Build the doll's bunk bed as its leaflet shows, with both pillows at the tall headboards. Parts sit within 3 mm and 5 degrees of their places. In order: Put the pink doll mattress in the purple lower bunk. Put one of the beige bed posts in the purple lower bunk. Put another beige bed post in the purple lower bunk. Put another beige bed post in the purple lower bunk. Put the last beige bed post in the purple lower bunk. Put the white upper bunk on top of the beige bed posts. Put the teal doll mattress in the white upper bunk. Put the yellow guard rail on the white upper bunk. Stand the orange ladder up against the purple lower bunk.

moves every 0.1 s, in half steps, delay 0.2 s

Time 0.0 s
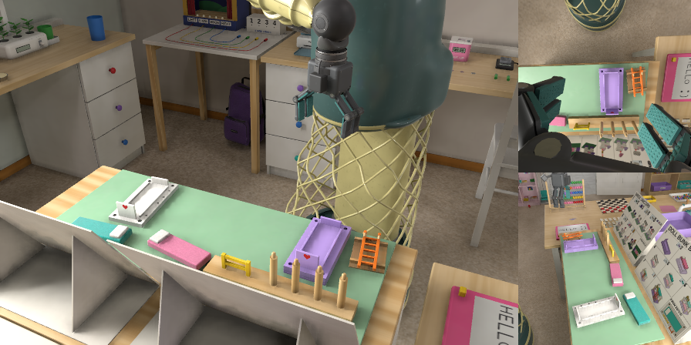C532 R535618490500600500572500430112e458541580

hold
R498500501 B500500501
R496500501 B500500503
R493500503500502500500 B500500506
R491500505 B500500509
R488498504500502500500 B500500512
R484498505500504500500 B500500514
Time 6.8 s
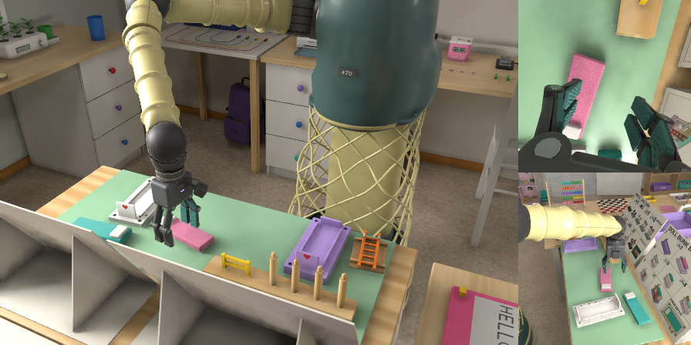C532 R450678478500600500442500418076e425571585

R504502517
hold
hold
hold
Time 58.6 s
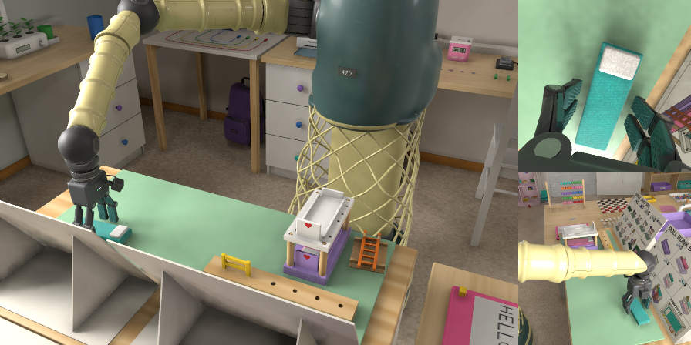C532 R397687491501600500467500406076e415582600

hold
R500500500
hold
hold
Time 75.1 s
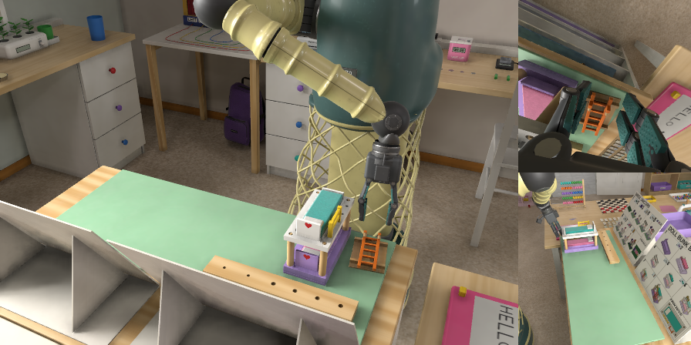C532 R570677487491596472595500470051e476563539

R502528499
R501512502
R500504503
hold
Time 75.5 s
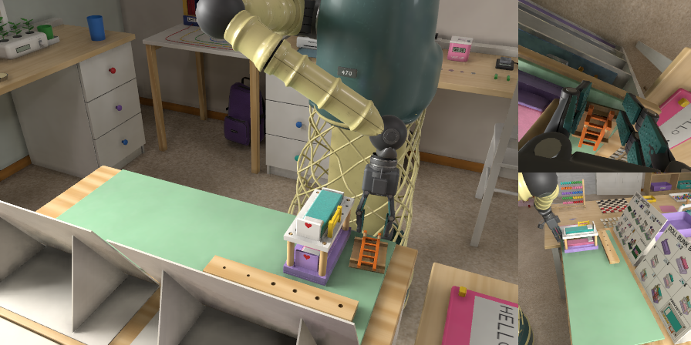C532 R569686487491596472595500470051e478568537

R500500500500500500480
hold
hold
hold
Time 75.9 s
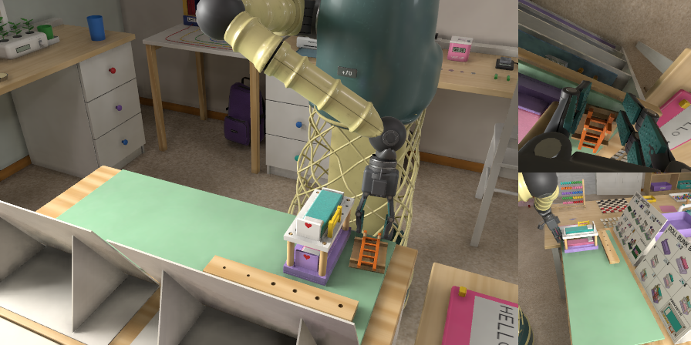C532 R569686487491596472595500470050e478568537

hold
hold
R502486499
R502468499e491486508
R504436492502500499500
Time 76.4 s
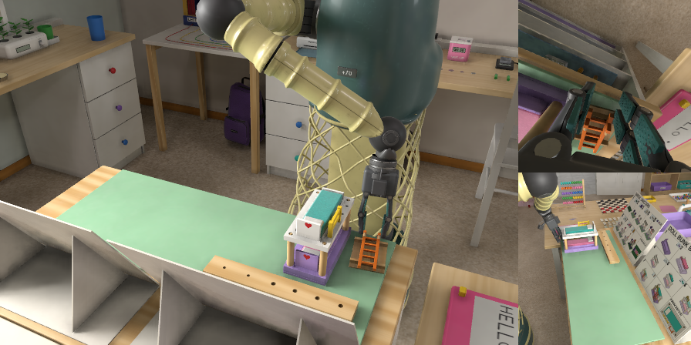C532 R569686487491596472595500470040e478568537

R505408481503504495500
R507396474510518477500
R507400471517534461500
R503412469523542448500
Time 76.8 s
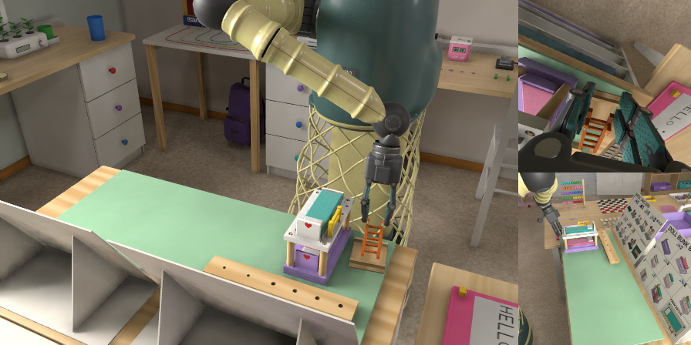C532 R570673485493596473595499469040e476562540

R502422470525548439500
R499432473527552435500
R497438474529554431500
R491450476530556429500
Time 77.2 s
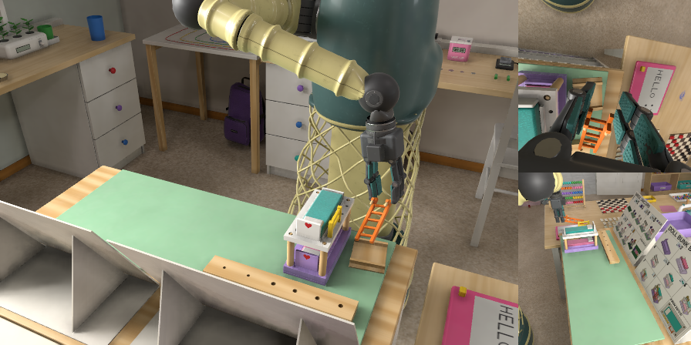C532 R571653478522597486576474440040e460566548

R485460478529556428500
R478470482531558427500
R470482488531558427500
R456504497529556428500
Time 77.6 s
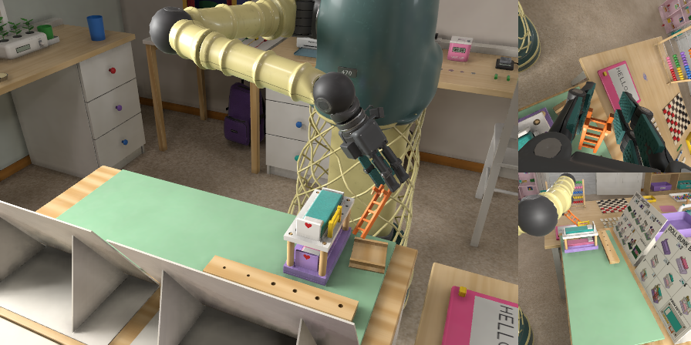C532 R570641473562577488527464411040e443586558

R446524503526552433500
R440544512521542447500
R443552518515530462500
R460544517510518477500
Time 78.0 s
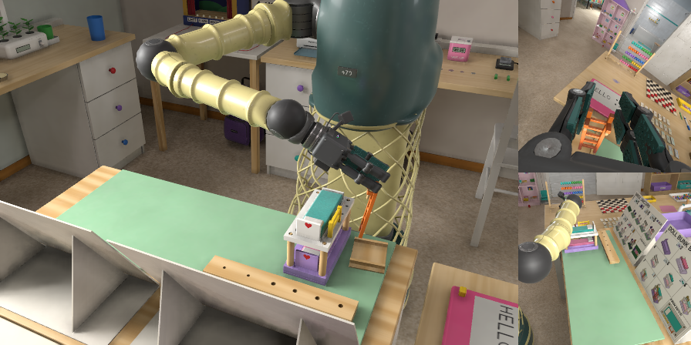C532 R561641472585542469473485405040e428611576

R478528510506510488500
R491514505
hold
hold
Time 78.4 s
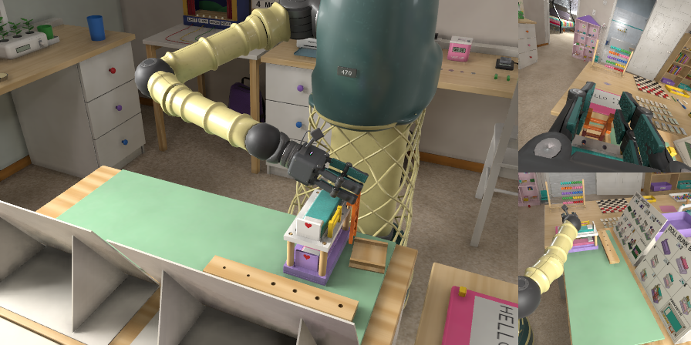C532 R551650475587528459457500410040e423627590

hold
R499502498
R494502499
R492502499
R490502500
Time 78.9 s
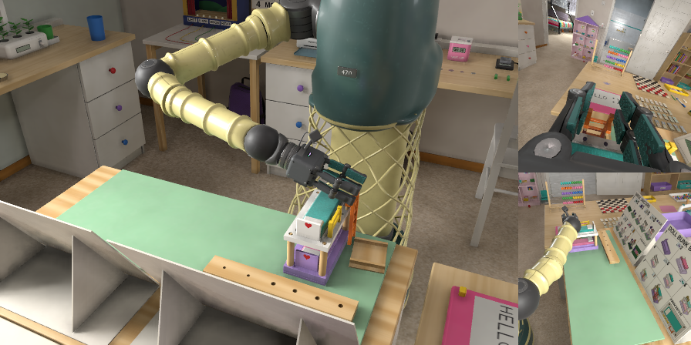C532 R551650475587528458457500410040e423627590

R493504501
R497508500
R500510500
R500512500
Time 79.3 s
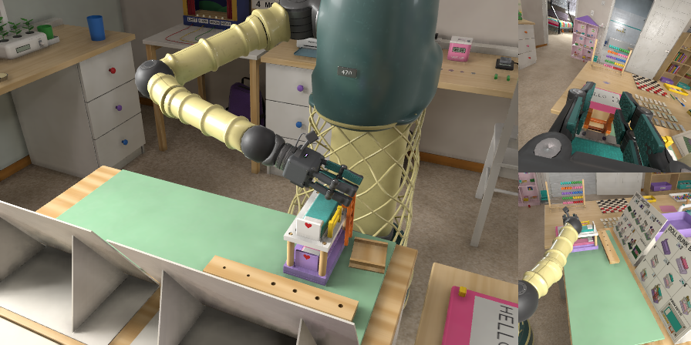C532 R549651475587528458457500410040e422628592

R500512500
R501512502
R501510502
R500510500
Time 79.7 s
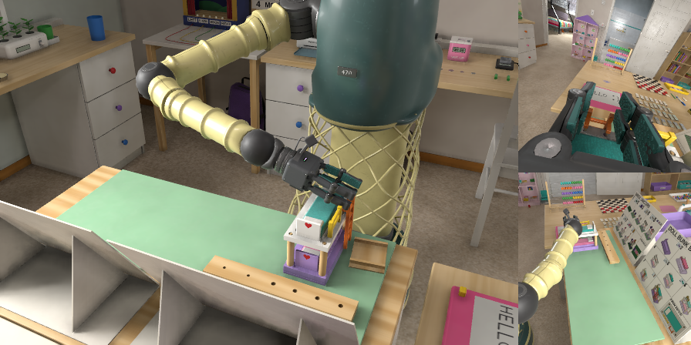C532 R549653475587528458457500410040e423630592

R502510499
R502506499
hold
hold
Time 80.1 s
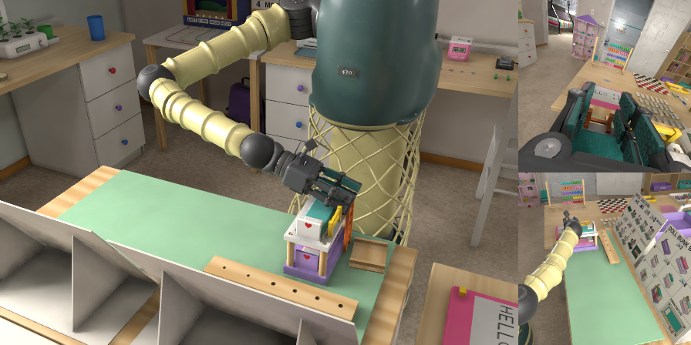C532 R549656475587528458457500410040e423632592

R500500500
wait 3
R502500499500500500514
R502500499500500500509
R500502500
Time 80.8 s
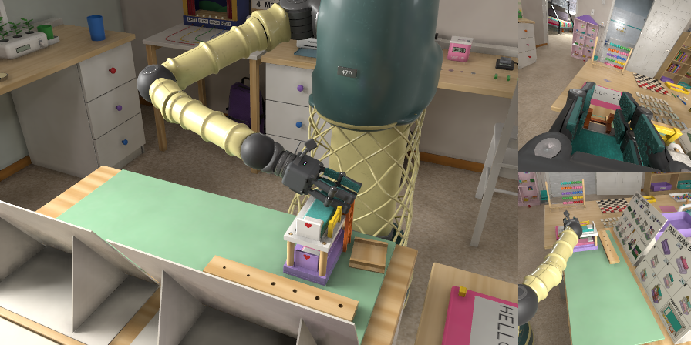C532 R549656475587528458457500410040e423632592

hold
hold
R503488500
R503472500
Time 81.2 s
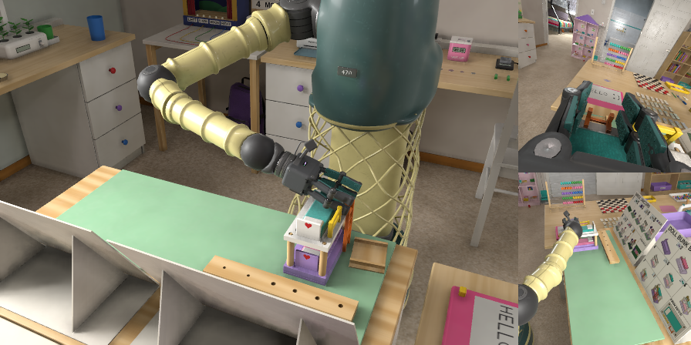C532 R549656475587528458457500410049e423632592

R498438501503500507500e489452493
R494404505507500518540e489426486
R489398506512500531540e489402480
R486416508521500542537e501390466
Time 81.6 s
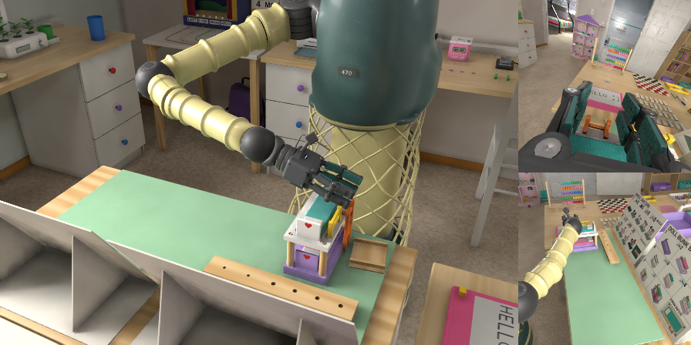C532 R548649476586530459457501410049e422627591

R482434507522500546500e508392462
R484456505519500539500e512398467
R490478503515500529500
R494492502508500517500
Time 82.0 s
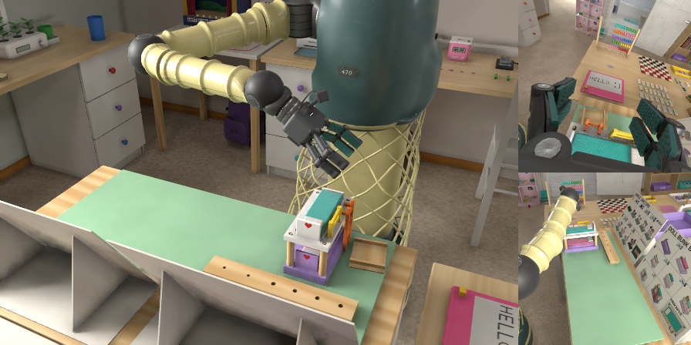C532 R545630477574557464456500410091e421605586

hold
hold
hold
hold
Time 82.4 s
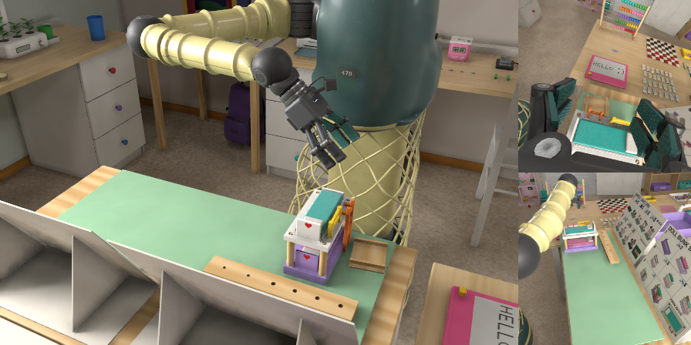C532 R543627478565569468456500410091e423594583

hold
R503502500
hold
hold
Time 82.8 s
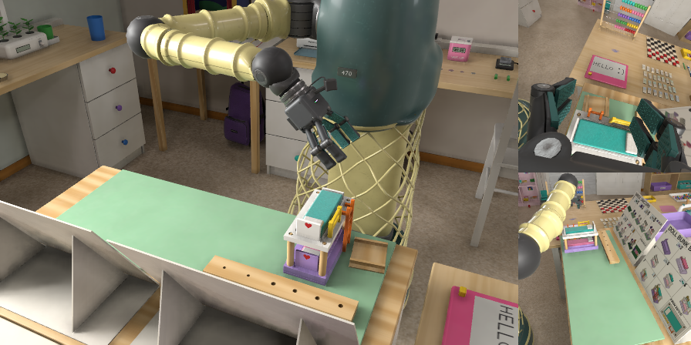C532 R544627478565569468456500410091e423594583

hold
hold
hold
hold
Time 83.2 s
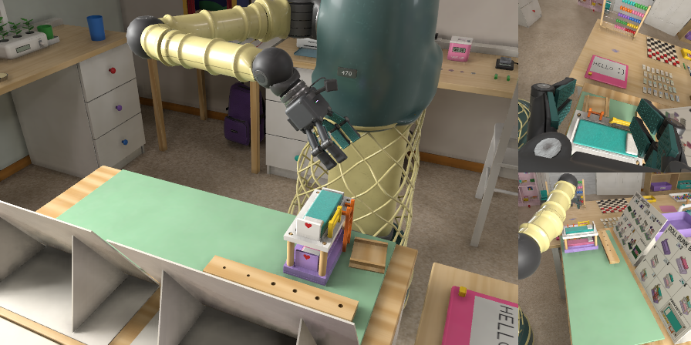C532 R544627478565569468456500410091e423594582

hold
hold
hold
hold
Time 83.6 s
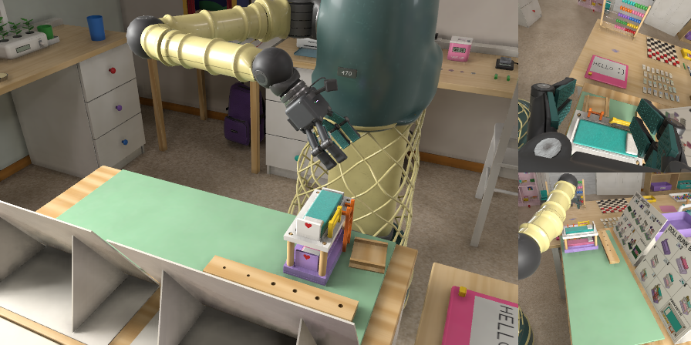C532 R544627478565569468456500410091e423594582

hold
hold
hold
hold
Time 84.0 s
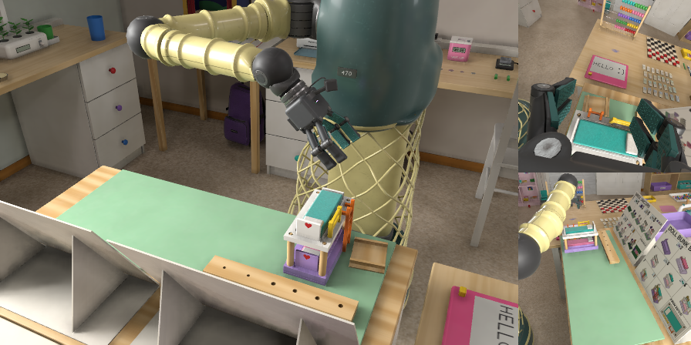C532 R544627478565569468456500410091e423594582

done
